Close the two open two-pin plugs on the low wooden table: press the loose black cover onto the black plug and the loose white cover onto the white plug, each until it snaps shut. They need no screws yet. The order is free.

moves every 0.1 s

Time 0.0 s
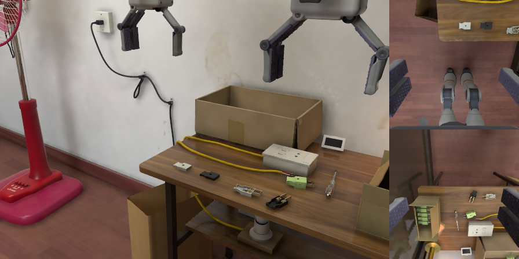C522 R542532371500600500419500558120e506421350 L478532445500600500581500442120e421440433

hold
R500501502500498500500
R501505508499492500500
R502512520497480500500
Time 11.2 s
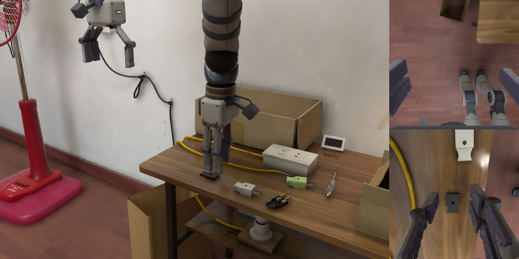C522 R513590434500600500443500418044e505483388 L449542466500600500582500442120e409440435

R490506509
R495503504501501500500
hold
R501500500500500500500
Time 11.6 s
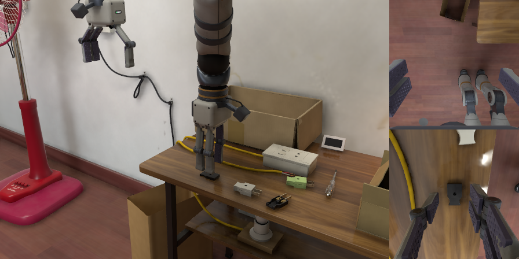C522 R510592436500600500442500419044e503485389 L449542466500600500582500442120e409440435

hold
hold
R501509498500498500500
R501517497500497500500
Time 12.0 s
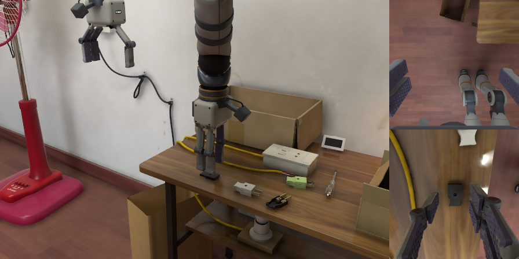C522 R510593436500600500443500418044e503487389 L449542466500600500582500442120e409440435

R501517498
R500511500500499500500
R500506501
R500504500500500500460
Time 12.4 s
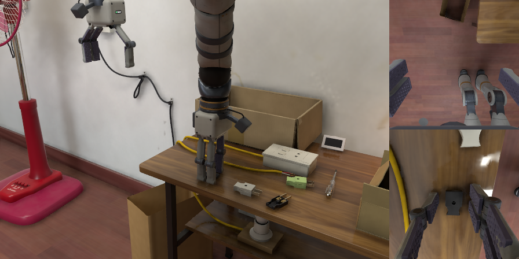C522 R510598435500600499445499417044e503492389 L449542466500600500582500442120e409440435

R501502500501500500460
R500501500501500500460
hold
R500501500500500500460
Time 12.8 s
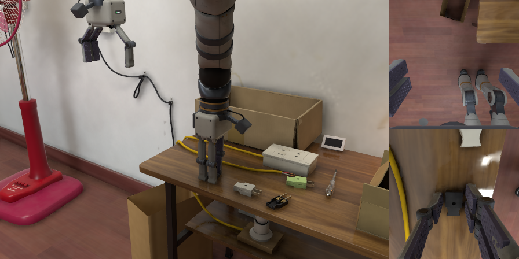C522 R510598435500600500444500417024e503492389 L449542466500600500582500442120e409440435

hold
R500500500
R500493500
R502486499500498500500
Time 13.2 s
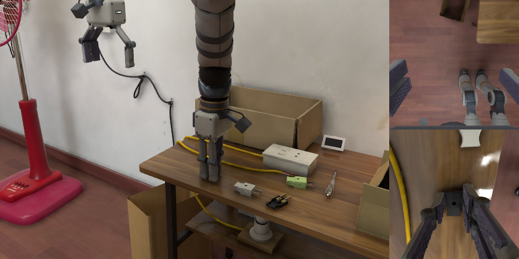C522 R510596435500600500445500417024e503491389 L449542466500600500582500442120e409440435

R508481493500491500500
R516483484499482500500
R526487475499471500500
R531491470499464500500
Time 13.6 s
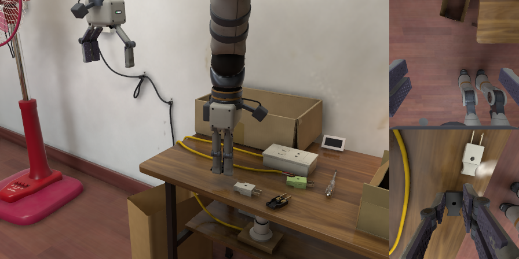C522 R518590428500600500473500404024e509482385 L449542466500600500582500442120e409440435

R534496468500460500500
R534499467500459500500
R534501468499460500500
R533502469499461500500
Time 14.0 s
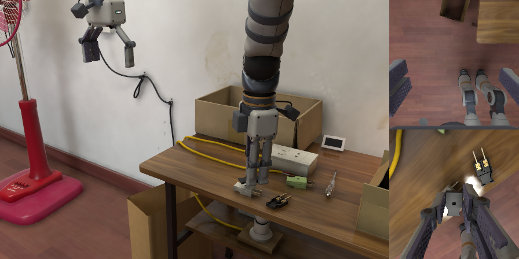C522 R532590415500600500530500405024e523479374 L449542466500600500582500442120e409440435

R530506472499466500500
R524508478500472500500
R516507486500481500500
R509504493500489500500
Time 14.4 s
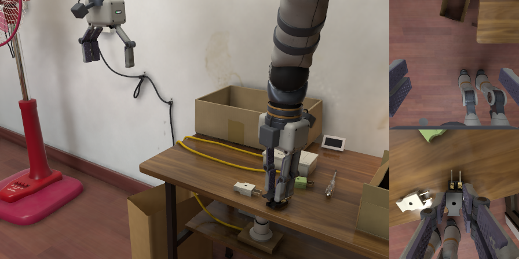C522 R541592407499600500561500421024e531482365 L449542466500600500582500442120e409440435

hold
R501500499
hold
hold
